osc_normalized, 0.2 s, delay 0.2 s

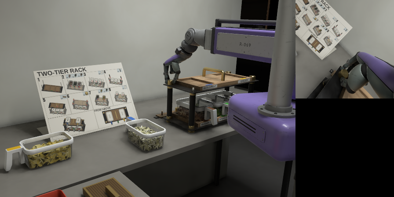R 619 236 1001, 0 1 -100, 85 53 0, 17, tips 10 34 120, 24 66 123, 3 66 124, -8 29 72, -17 31 63. Base. Camera -608 609 1274, 94 -20 -27, -21 -98 0

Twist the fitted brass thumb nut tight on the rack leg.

[0.000, 0.011, 0.006, -0.001, -0.006, -0.360, 0.96, 0.010, 0.000, -0.001, 0.000, 0.000, 0.000, 0.003, -0.004, -0.006, 0.001, -0.004, -0.013, 0.000, 0.000, 0.000, 0.000, 0.000, 0.000]
